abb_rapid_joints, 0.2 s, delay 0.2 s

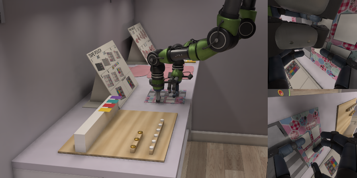R joints -23 1 76 3 -76 -71, 415 24 21, -3 69 -72, -4 72 69, 37, tips 0 -26 128, 12 28 130, -12 28 131. L joints -15 5 71 3 -75 -63, 485 18 23, 15 -67 -73, -16 71 -69, 37, tips 0 27 129, 12 -27 130, -12 -27 130. Torso joints 777. Base. Camera -81 1583 562, 40 -87 -29, -91 -41 -3
T_ROB_R: MoveAbsJ [-22.7,0.8,76.4,3.4,-75.9,-70.7], vmax, fine, tool0;
T_ROB_R: g_MoveTo 36.8;
T_ROB_R: Set_thumb [0.0,-26.1,128.0];
T_ROB_R: Set_index [11.5,27.8,130.4];
T_ROB_R: Set_middle [-11.5,27.9,130.6];
T_ROB_L: MoveAbsJ [-15.0,5.2,71.4,3.2,-75.0,-63.1], vmax, fine, tool0;
T_ROB_L: g_MoveTo 37.2;
T_ROB_L: Set_thumb [0.0,27.1,129.2];
T_ROB_L: Set_index [11.5,-27.4,130.4];
T_ROB_L: Set_middle [-11.5,-27.0,130.4];
Set_torso [776.8];
Set_base [0.0,0.0,0.0];

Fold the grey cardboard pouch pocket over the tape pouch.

T_ROB_R: MoveAbsJ [-22.6,0.9,75.8,3.8,-75.3,-71.0], vmax, fine, tool0;
T_ROB_R: g_MoveTo 45.5;
T_ROB_R: Set_thumb [0.0,-35.2,132.0];
T_ROB_R: Set_index [11.5,28.1,130.3];
T_ROB_R: Set_middle [-11.5,28.3,130.6];
T_ROB_L: MoveAbsJ [-15.6,4.3,75.4,3.7,-77.7,-62.1], vmax, fine, tool0;
T_ROB_L: g_MoveTo 22.1;
T_ROB_L: Set_thumb [0.0,19.7,129.7];
T_ROB_L: Set_index [11.5,-18.9,130.4];
T_ROB_L: Set_middle [-11.5,-18.5,130.4];
Set_base [0.1,0.0,0.0];
